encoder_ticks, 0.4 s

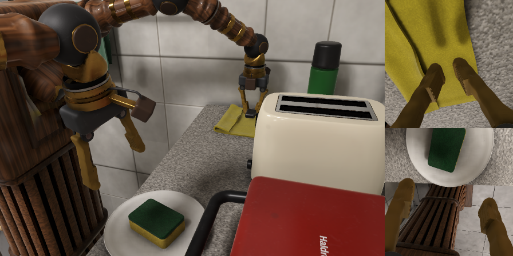R joints 107 48 80 119 104 77 -93, 400 -155 176, 0 17 -99, -30 -94 -16, 85. L joints 109 -6 -43 73 54 -57 38, 540 398 48, -2 0 -100, 100 -7 -1, 13. Torso joints 386. Camera 663 -480 430, -32 83 -45, 94 34 -5
3267,2596,2956,3404,3229,2927,985,85,3282,1978,1561,2879,2659,1404,2482,13,386

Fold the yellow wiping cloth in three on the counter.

3267,2597,2956,3404,3229,2928,984,85,3214,2010,1551,2715,2636,1356,2571,13,386
